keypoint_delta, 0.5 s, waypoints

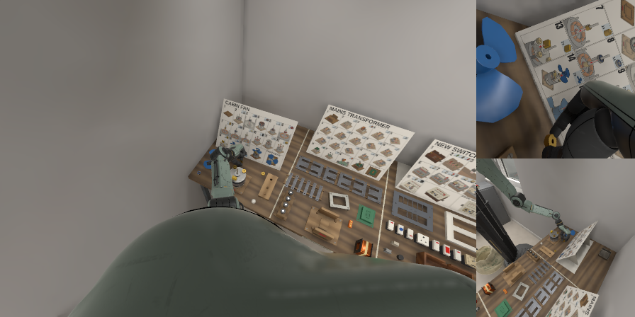R 16 963 598, 43 90 -7, 15 1 99, 6, tips 20 38 148, 21 74 150, 8 54 76, -13 52 67. Base. Head -17 57. Camera 1001, 0 84 54, 100 0 0

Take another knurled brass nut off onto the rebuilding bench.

R499506499501501507499501494t501512497i501490496m500500500r500500500 B500500500
